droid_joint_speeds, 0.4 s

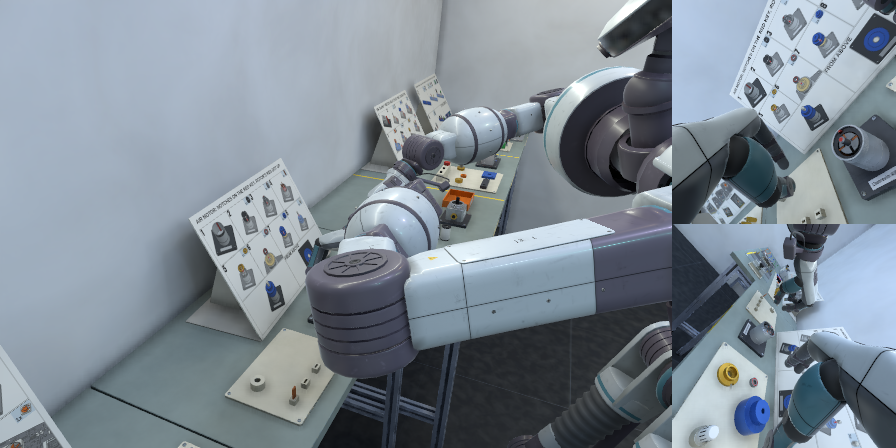R joints -40 76 44 133 76 -30 -34, 508 -378 119, 43 -7 -90, 50 85 18, 119, tips 21 -14 152, 30 130 154, 6 130 154. L joints 102 16 -101 121 27 -110 80, 589 -80 123, 27 41 -87, -95 25 -18, 4, tips 22 -41 153, 24 -76 155, 9 -54 92. Torso joints 491. Camera 529 755 684, 5 -90 -44, -100 -6 2

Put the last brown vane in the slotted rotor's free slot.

[0.00, 0.00, 0.01, 0.01, 0.00, -0.01, 0.01, 0.00, 0.000, 0.000, 0.000, 0.000, 0.000, 0.000, 0.000, 0.000, 0.000, 0.06, 0.57, -0.10, 0.24, -0.12, 0.33, -0.08, 0.97, 0.000, 0.000, 0.000, 0.000, 0.000, 0.000, 0.000, 0.000, 0.000, -0.002]
